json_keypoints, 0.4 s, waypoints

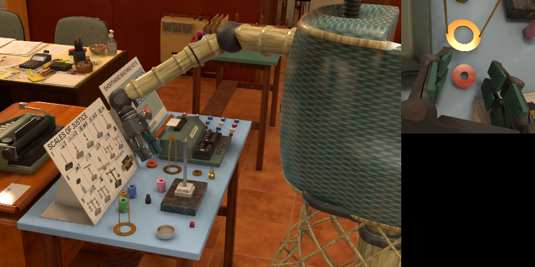R 745 -204 56, -60 10 -79, 16 99 0, 56. Base. Camera -141 1404 997, 35 -83 -42, -92 -40 3
{"arm": {"points": [817.3, -215.9, 151.7, 739.2, -241.6, 56.5, 751.6, -166.9, 56.2]}, "base": [0.0, 0.0, 0.000]}

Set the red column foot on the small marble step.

{"arm": {"points": [805.0, -212.5, 124.7, 727.1, -238.6, 29.3, 739.3, -163.8, 29.1]}, "base": [-0.1, 0.0, 0.000]}
